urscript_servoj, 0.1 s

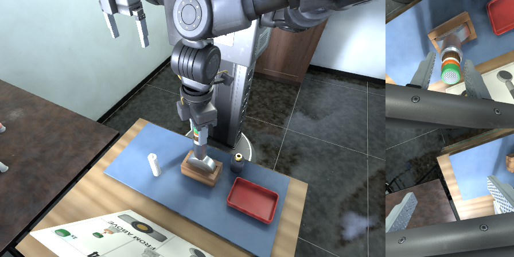R joints 128 20 -84 124 -84 40 -162, 370 -113 356, 0 0 -100, 0 100 0, 110. L joints 122 24 -118 118 -65 19 146, 464 179 204, 0 0 -100, 57 82 0, 44. Torso joints 691. Camera 761 380 623, -54 -40 -74, -55 83 -4
servoj([2.2336, 0.3489, -1.4702, 2.1670, -1.4579, 0.6952, -2.8206]) # right
rq_move(0) # right
servoj([2.1218, 0.4242, -2.0539, 2.0638, -1.1267, 0.3277, 2.5511]) # left
rq_move(154) # left
set_torso([0.691])

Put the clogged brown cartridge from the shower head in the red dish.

servoj([2.1232, 0.4238, -2.0531, 2.0624, -1.1276, 0.3302, 2.5502]) # left
rq_move(247) # left
